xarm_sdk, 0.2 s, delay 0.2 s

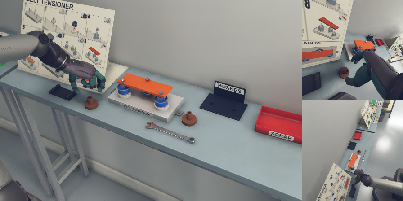R 534 165 953, 0 0 -100, 72 -70 0, 57, tips 15 14 124, 24 85 126, 6 85 125, -10 40 66, -21 39 60. Base. Camera -100 -523 1641, 64 43 -64, 52 -85 -6
arm.set_servo_cartesian([533.7, 164.9, 953.1, -179.9, 0.1, 45.7])
arm.set_gripper_position(501)
arm.move_thumb(15.3, 13.6, 124.3)
arm.move_index(23.7, 85.0, 125.6)
arm.move_middle(5.9, 85.3, 125.2)
arm.move_ring(-9.8, 40.0, 65.7)
arm.move_little(-21.4, 39.0, 59.6)
base.move(0.0, 0.0, 0.0)

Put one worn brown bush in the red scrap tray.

arm.set_servo_cartesian([533.7, 165.3, 947.3, -179.9, 0.0, 45.7])
arm.set_gripper_position(319)
arm.move_thumb(15.3, 21.2, 124.3)
arm.move_index(23.6, 73.2, 125.5)
arm.move_middle(6.4, 73.6, 125.3)
arm.move_ring(-9.8, 40.1, 65.2)
arm.move_little(-21.3, 39.0, 59.0)
base.move(-0.1, 0.0, 0.0)
